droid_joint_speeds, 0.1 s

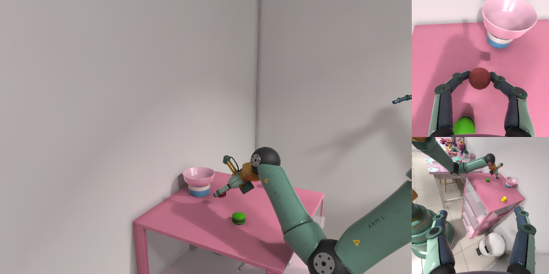R joints 63 35 -24 103 117 -89 35, 374 -61 249, -15 90 -42, 90 29 31, 83, tips 0 -50 96, 0 49 97. L joints 18 37 18 105 14 -81 114, 434 451 53, 61 44 -66, 58 -81 0, 21, tips 0 15 96, 0 -16 97. Torso joints 359. Camera -321 679 436, 93 -24 -28, -25 -97 -2

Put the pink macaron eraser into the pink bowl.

[0.00, 0.00, 0.00, 0.00, 0.00, 0.00, 0.00, 0.00, 0.000, 0.000, 0.000, 0.000, 0.000, 0.000, 1.18, 0.21, -0.57, -1.11, 0.24, -0.03, -0.42, 0.93, 0.000, 0.000, 0.000, 0.000, 0.000, 0.000, -0.001]
